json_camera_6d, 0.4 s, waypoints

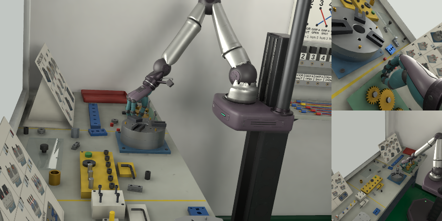R -123 29 1815, -13 95 30, -80 8 -60, 10, tips 14 33 124, 24 57 125, 6 60 125, -10 43 56, -22 42 51. Base. Camera 631, 11 -95 -30
{"arm": {"position": [-0.123, 0.029, 1.815], "rotation": [0.591, 0.316, -0.742, -0.797, 0.082, -0.599], "gripper": 0.010, "thumb": [0.014, 0.033, 0.124], "index": [0.024, 0.057, 0.125], "middle": [0.006, 0.060, 0.125], "ring": [-0.010, 0.043, 0.056], "little": [-0.022, 0.042, 0.051]}, "base": [0.000, 0.000, 0.000]}

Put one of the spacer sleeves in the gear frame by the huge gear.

{"arm": {"position": [-0.124, 0.034, 1.816], "rotation": [0.591, 0.317, -0.742, -0.797, 0.082, -0.599], "gripper": 0.000, "thumb": [0.014, 0.034, 0.124], "index": [0.024, 0.056, 0.125], "middle": [0.006, 0.059, 0.125], "ring": [-0.011, 0.044, 0.056], "little": [-0.021, 0.042, 0.051]}, "base": [0.000, 0.000, 0.000]}
